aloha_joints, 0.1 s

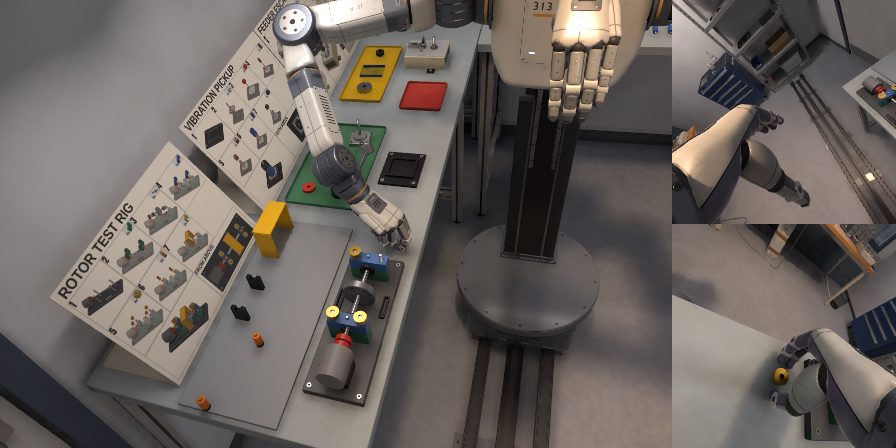R joints 79 75 -111 104 118 -39 -69, 430 -309 18, 0 0 -100, 26 96 0, 39, tips 14 20 124, 24 74 125, 6 74 126, -10 40 66, -21 39 59. L joints 107 12 -60 92 70 -115 70, 508 -7 487, 0 0 -100, -100 0 0, 96, tips 15 12 123, 21 -106 124, 4 -106 125, -13 -107 122, -28 -104 102. Torso joints 749. Base. Camera 1190 -36 948, -61 -32 -73, -30 94 -16
[1.872, 0.205, -1.044, 1.603, 1.214, -2.009, 1.227, 1.00, 0.015, 0.012, 0.123, 0.021, -0.106, 0.124, 0.004, -0.106, 0.125, -0.013, -0.107, 0.122, -0.028, -0.104, 0.102, 1.382, 1.308, -1.930, 1.823, 2.065, -0.674, -1.199, 0.41, 0.014, 0.020, 0.124, 0.024, 0.074, 0.125, 0.006, 0.074, 0.126, -0.010, 0.040, 0.066, -0.021, 0.039, 0.059, 0.749, 0.000, 0.000, 0.000]

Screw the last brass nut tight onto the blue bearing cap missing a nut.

[1.872, 0.205, -1.044, 1.603, 1.213, -2.009, 1.226, 1.00, 0.015, 0.012, 0.123, 0.021, -0.106, 0.124, 0.004, -0.106, 0.125, -0.013, -0.107, 0.122, -0.028, -0.104, 0.102, 1.382, 1.309, -1.930, 1.823, 2.065, -0.674, -1.198, 0.38, 0.015, 0.022, 0.124, 0.024, 0.071, 0.125, 0.006, 0.071, 0.125, -0.010, 0.040, 0.066, -0.021, 0.039, 0.059, 0.749, 0.000, 0.000, 0.000]
